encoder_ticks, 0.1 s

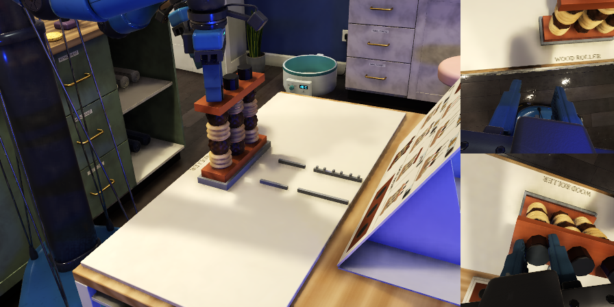R joints -28 50 55 0 -105 165, 622 75 201, -1 0 -100, -68 73 0, 30. L joints 0 -6 134 0 -103 0, 445 218 183, 42 0 -91, 0 -100 0, 41. Torso joints 780. Base. Camera 1271 -483 559, -64 58 -50, 70 71 -7
1728,2614,2676,2050,849,3930,30,2053,1978,3573,2049,878,2047,41,780,0,0,2048

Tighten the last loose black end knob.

1729,2611,2682,2047,852,3934,42,2053,1978,3572,2049,878,2047,41,780,0,0,2048
